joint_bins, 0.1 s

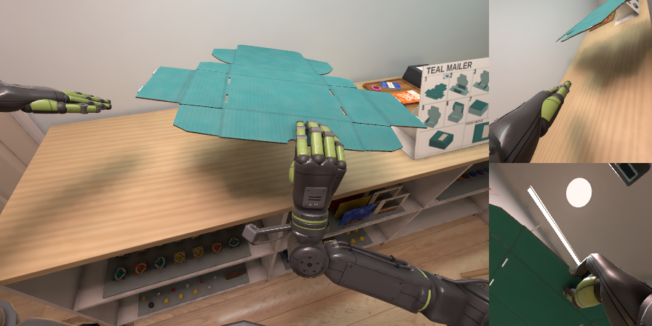R joints 43 28 -80 122 83 75 -86, 422 -22 1149, 94 14 31, -31 -3 95, 0, tips 15 39 124, 20 51 126, 4 50 126, -12 49 121, -28 49 109. L joints 61 104 -47 108 109 -61 -11, 388 457 1085, 6 -4 -100, -95 31 -7, 28, tips 56 -104 75, 26 -141 101, 5 -153 103, -18 -145 97, -40 -121 88. Torso joints 411. Base. Head 12 46. Camera 100 18 1381, 68 14 -72, 20 -98 0

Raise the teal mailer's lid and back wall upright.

125 130 125 128 123 129 135 1 128 128 128 128 128 128 128 128 128 128 128 128 128 128 128 126 123 120 120 134 135 109 75 128 128 128 128 128 128 128 128 128 128 128 128 128 128 128 128 128 128 128 128 128
